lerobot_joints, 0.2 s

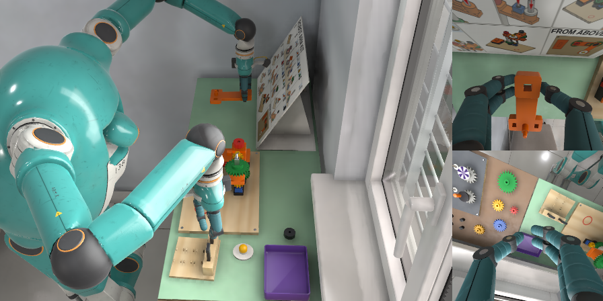R joints 83 85 -49 124 101 -96 -53, 397 -271 263, 0 0 -100, -40 92 0, 11, tips 0 -15 145, 12 13 146, -12 14 147. L joints 70 93 -70 97 -86 68 -69, 447 469 105, 1 1 -100, -1 -100 -1, 34, tips 0 26 144, 12 -25 146, -12 -25 146. Torso joints 440. Base. Camera 494 -1020 1114, -6 76 -65, 100 6 -3
{"right_j1.pos": 83.1, "right_j2.pos": 85.0, "right_j3.pos": -49.1, "right_j4.pos": 123.6, "right_j5.pos": 101.1, "right_j6.pos": -95.8, "right_j7.pos": -53.4, "right_grip.pos": 9, "right_thumb_x.pos": 0.0, "right_thumb_y.pos": -14.8, "right_thumb_z.pos": 145.2, "right_index_x.pos": 11.5, "right_index_y.pos": 13.4, "right_index_z.pos": 146.2, "right_middle_x.pos": -11.5, "right_middle_y.pos": 13.8, "right_middle_z.pos": 146.6, "left_j1.pos": 69.9, "left_j2.pos": 93.1, "left_j3.pos": -69.9, "left_j4.pos": 96.9, "left_j5.pos": -85.5, "left_j6.pos": 67.9, "left_j7.pos": -69.1, "left_grip.pos": 27, "left_thumb_x.pos": 0.0, "left_thumb_y.pos": 25.7, "left_thumb_z.pos": 144.4, "left_index_x.pos": 11.5, "left_index_y.pos": -25.3, "left_index_z.pos": 146.0, "left_middle_x.pos": -11.5, "left_middle_y.pos": -25.2, "left_middle_z.pos": 146.3, "t1.pos": 439.5, "forward.pos": 0.0, "left.pos": 0.0, "turn_left.pos": 0.0}

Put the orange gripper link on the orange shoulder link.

{"right_j1.pos": 83.1, "right_j2.pos": 85.0, "right_j3.pos": -49.0, "right_j4.pos": 123.7, "right_j5.pos": 101.1, "right_j6.pos": -95.7, "right_j7.pos": -53.5, "right_grip.pos": 9, "right_thumb_x.pos": 0.0, "right_thumb_y.pos": -15.0, "right_thumb_z.pos": 145.1, "right_index_x.pos": 11.5, "right_index_y.pos": 13.6, "right_index_z.pos": 146.3, "right_middle_x.pos": -11.5, "right_middle_y.pos": 13.5, "right_middle_z.pos": 146.5, "left_j1.pos": 72.7, "left_j2.pos": 91.5, "left_j3.pos": -68.3, "left_j4.pos": 103.5, "left_j5.pos": -87.5, "left_j6.pos": 71.7, "left_j7.pos": -60.1, "left_grip.pos": 15, "left_thumb_x.pos": 0.0, "left_thumb_y.pos": 1.1, "left_thumb_z.pos": 134.9, "left_index_x.pos": 11.5, "left_index_y.pos": -4.3, "left_index_z.pos": 139.0, "left_middle_x.pos": -11.5, "left_middle_y.pos": -3.7, "left_middle_z.pos": 139.2, "t1.pos": 439.5, "forward.pos": -0.1, "left.pos": 0.0, "turn_left.pos": 0.0}
